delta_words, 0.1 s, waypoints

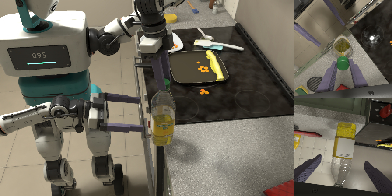R -39 676 675, 97 22 10, -10 1 99, 128. L 50 544 684, 18 98 -9, 42 1 91, 35. Camera 839, -1 67 75, 100 1 0

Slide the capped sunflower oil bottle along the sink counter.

R left 34 up 7 near 2 tipaway 0 L right 99 up 4 away 6 tipright 1 close 35
